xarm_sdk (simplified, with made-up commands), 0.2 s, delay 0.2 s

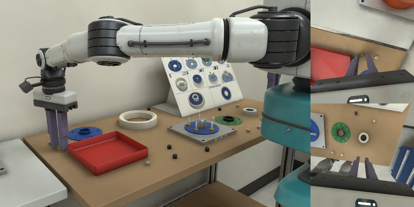R 319 -280 972, 0 0 -100, 0 -100 0, 22. L 576 462 858, 0 0 -100, 92 38 0, 27. Base. Camera -253 765 1236, 74 -61 -29, -63 -77 0
right.set_servo_cartesian([319.4, -280.2, 972.1, -180.0, 0.2, 0.0])
right.set_gripper_position(144)
left.set_servo_cartesian([575.8, 462.2, 858.5, -179.8, 0.0, 112.4])
left.set_gripper_position(180)
base.move(0.0, 0.0, 0.0)

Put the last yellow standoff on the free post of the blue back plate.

right.set_servo_cartesian([319.5, -280.1, 972.3, -179.9, 0.2, 0.0])
left.set_servo_cartesian([576.1, 461.9, 854.5, -180.0, 0.0, 112.4])
left.set_gripper_position(1)
base.move(-0.1, 0.0, 0.0)
